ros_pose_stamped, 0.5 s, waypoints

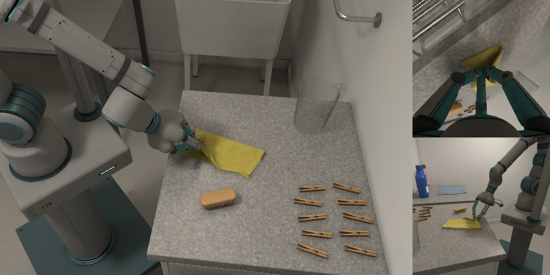R 257 366 906, 13 59 -80, 17 78 60, 0, tips 0 -6 181, 8 4 181, -8 4 180. Camera 796 -17 1717, -50 40 -76, 63 78 0
pose: {position: {x: 0.2574, y: 0.3661, z: 0.9059}, orientation: {x: 0.102, y: 0.943, z: 0.316, w: 0.035}}
gripper: {position: 0.0000}
thumb: {thumb_x: 0.0000, thumb_y: -0.0060, thumb_z: 0.1807}
index: {index_x: 0.0077, index_y: 0.0043, index_z: 0.1805}
middle: {middle_x: -0.0077, middle_y: 0.0043, middle_z: 0.1800}

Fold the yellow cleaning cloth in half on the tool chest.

pose: {position: {x: 0.2570, y: 0.3639, z: 0.9151}, orientation: {x: 0.102, y: 0.943, z: 0.316, w: 0.035}}
gripper: {position: 0.0801}
thumb: {thumb_x: 0.0000, thumb_y: -0.0547, thumb_z: 0.1802}
index: {index_x: 0.0462, index_y: 0.0269, index_z: 0.1799}
middle: {middle_x: -0.0455, middle_y: 0.0260, middle_z: 0.1792}
